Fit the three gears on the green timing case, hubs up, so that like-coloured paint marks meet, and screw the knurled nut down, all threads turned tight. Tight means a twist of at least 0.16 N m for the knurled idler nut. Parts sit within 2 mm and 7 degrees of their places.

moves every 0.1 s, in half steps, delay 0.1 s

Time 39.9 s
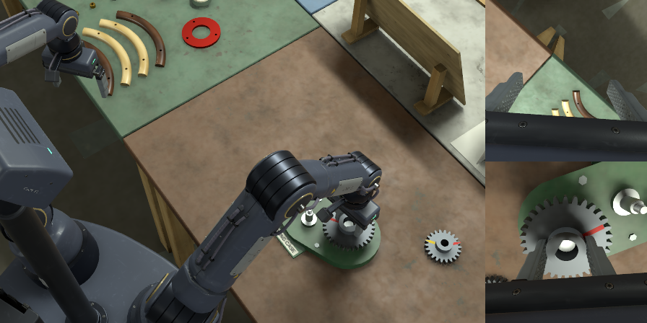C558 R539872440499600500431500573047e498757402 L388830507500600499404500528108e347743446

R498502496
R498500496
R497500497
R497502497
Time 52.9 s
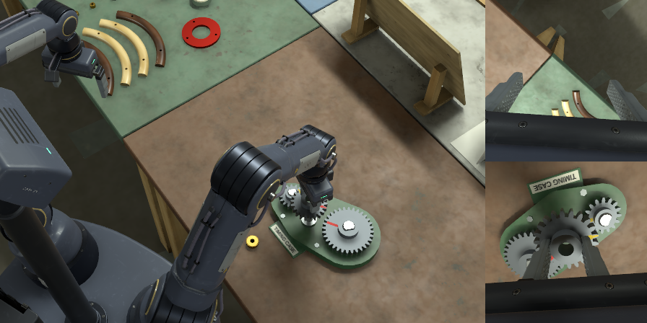C558 R517861450500600500459500591037e485749401 L388830507500600499404500528108e347742447

hold
R499496498
R501500497
R502504495
R502506495
R501506497
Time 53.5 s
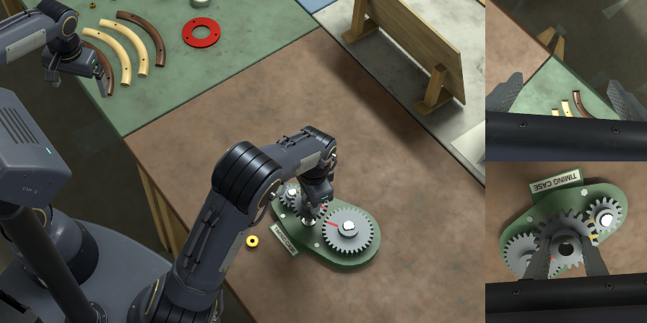C558 R517861449500600500459500591037e485749401 L387830507500600499404500528108e347742447

R499506498
R499508498
R499508498
R501504497500502500500
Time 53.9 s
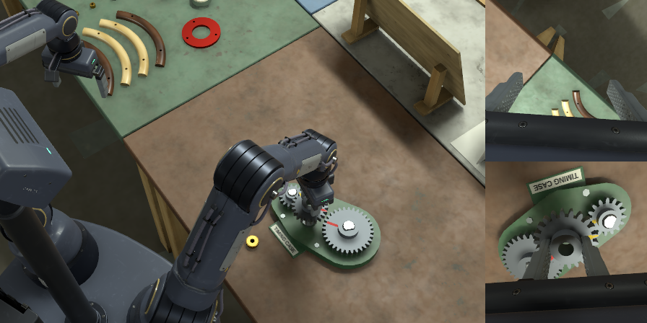C558 R518864449500600500459500591037e486750402 L387830507500600499404500528108e347742447

R501502497
R499502498
R497504499
R499506498
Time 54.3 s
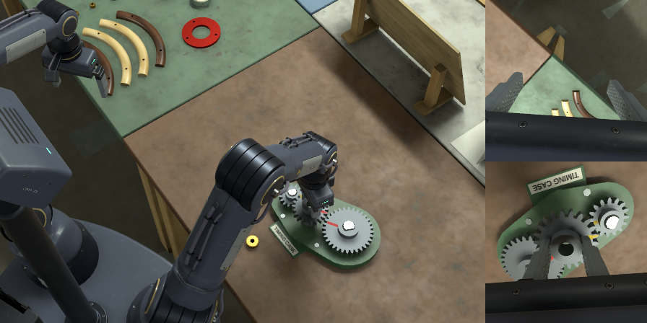C558 R518866449500600500459500591037e486751404 L388830507500600499404500528108e347742447

R499506498
R499504498
R499504498
R499506498
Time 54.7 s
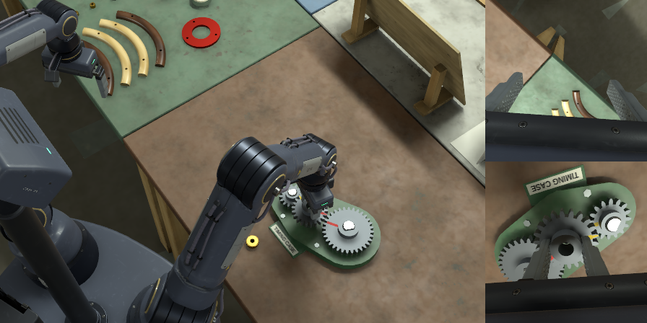C558 R518868449500600500459500591037e487752405 L388830507500600499404500528108e347742447

R499506498
R497504499
R499504498
R499504498
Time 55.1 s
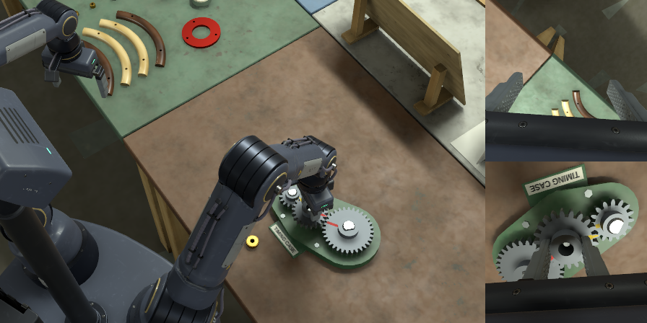C558 R518870449500600500459500591037e487753406 L388830507500600499404500528108e347742447

R498506496
R498504496
R498504496
R498502496
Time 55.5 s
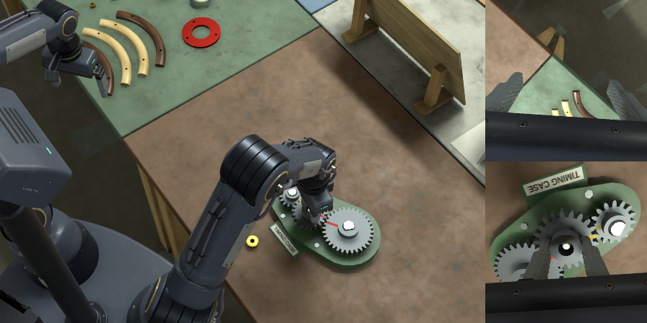C558 R518872449500600501459499591037e488753407 L388830507500600499404500528108e347742447

R498502496
R498502496
hold
R498500496
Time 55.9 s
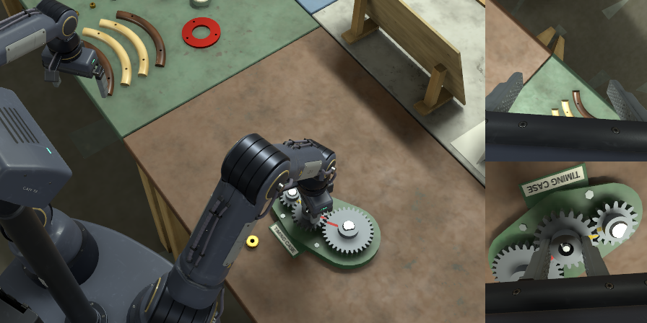C558 R518873449500600501459499591037e488754408 L387830507500600499404500528108e347742447

R498500496
R498502496
R498500496
R498500496
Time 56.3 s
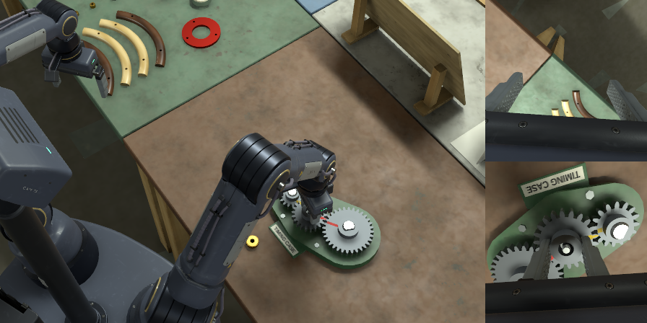C558 R518874449500600501459499591037e489754408 L387830507500600499404500528108e347742447

R498500496
R498502496
R498502496
R498502496
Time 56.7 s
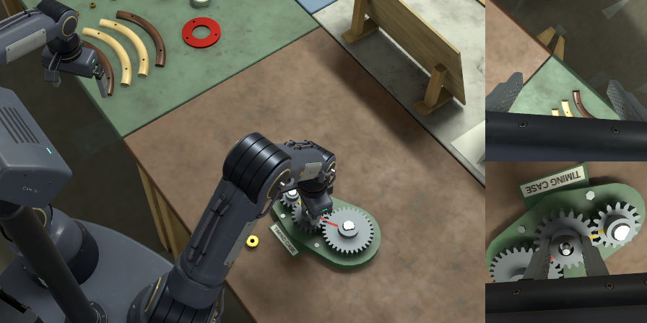C558 R518875449500600501459499591037e489755409 L387830507500600499404500528108e347742447

R498500496
R498500496
R498500496
R498502496
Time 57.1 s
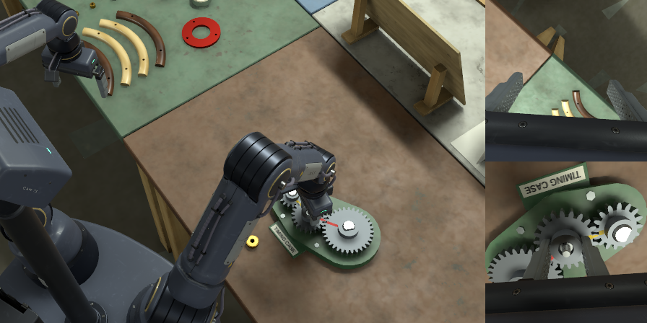C558 R518876449500600501459499591037e489755409 L387830507500600499404500528108e347742447

R498502496
R498502496
R498500496
R498500496
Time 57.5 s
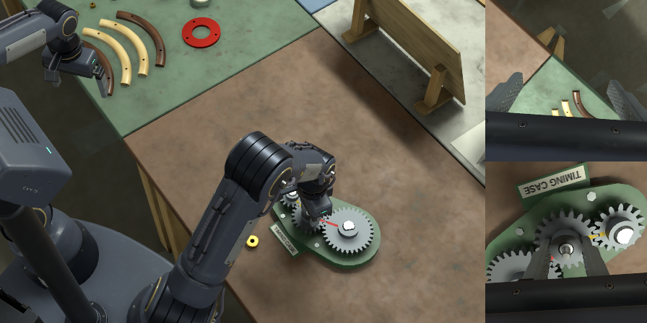C558 R518877449500600501459499591037e490756410 L387830507500600499404500528108e347742447

R498502496
R498504496
hold
R498506496
R499496498
hold
